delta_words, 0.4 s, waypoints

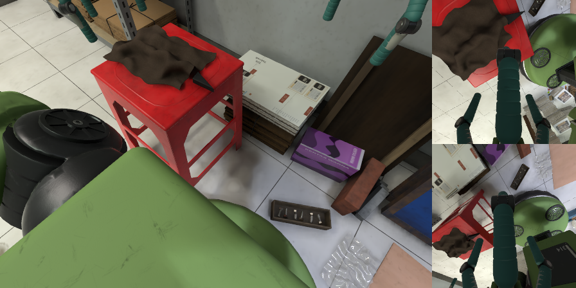R 205 175 275, 0 100 0, 76 0 -65, 102. L -177 205 359, 18 98 -8, 74 -19 -64, 102. Camera 771, 0 86 51, 100 0 0

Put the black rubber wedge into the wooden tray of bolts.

R right 0 open 1 L right 35 down 57 away 3 tipnear 4 cw 11 tipright 8
